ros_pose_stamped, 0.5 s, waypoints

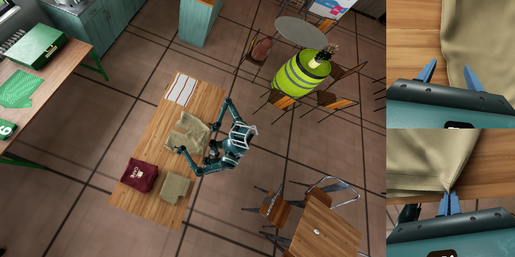R 295 -173 814, 11 0 -99, 17 -98 2, 3. L 570 253 830, 17 -3 -99, -18 -98 0, 66. Base. Camera 519 678 2724, 0 -37 -93, -92 -37 15
right_pose: {position: {x: 0.2947, y: -0.1734, z: 0.8138}, orientation: {x: 0.995, y: 0.086, z: 0.054, w: 0.005}}
right_gripper: {position: 0.0029}
left_pose: {position: {x: 0.5696, y: 0.2531, z: 0.8299}, orientation: {x: 0.992, y: -0.088, z: 0.085, w: 0.009}}
left_gripper: {position: 0.0661}
base: {forward: 0.0000, left: 0.0000, turn_left: 0.000}

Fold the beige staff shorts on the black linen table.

right_pose: {position: {x: 0.2947, y: -0.1732, z: 0.8132}, orientation: {x: 0.995, y: 0.087, z: 0.053, w: 0.005}}
right_gripper: {position: 0.0024}
left_pose: {position: {x: 0.5697, y: 0.2530, z: 0.7994}, orientation: {x: 0.992, y: -0.088, z: 0.085, w: 0.009}}
base: {forward: -0.0001, left: 0.0002, turn_left: 0.000}
